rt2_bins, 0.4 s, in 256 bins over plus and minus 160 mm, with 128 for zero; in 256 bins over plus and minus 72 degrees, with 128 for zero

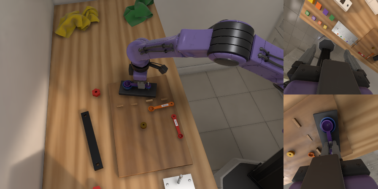R 344 -646 64, -5 -6 -100, -66 -75 7, 14. L 525 -21 346, 0 0 -100, 0 -100 0, 94. Base. Camera 681 -154 848, -32 -47 -82, -81 59 -2

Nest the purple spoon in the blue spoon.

0 128 128 128 128 128 128 174 128 128 128 128 128 128 0 128 128 128
